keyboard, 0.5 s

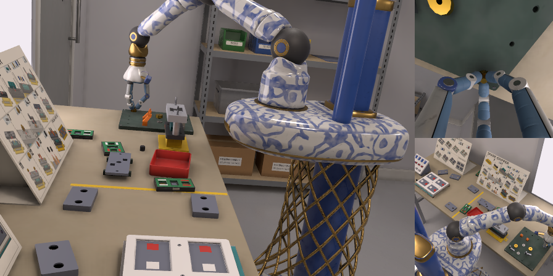R -226 401 1661, 0 100 0, -100 0 -9, 9, tips 0 -12 147, 10 6 147, -11 6 147. Base. Camera 426, 3 29 96, 99 -12 0

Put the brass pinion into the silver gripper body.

> r60 x9 thumb 0 3 -2 index -3 -2 -1 middle 4 -2 -2
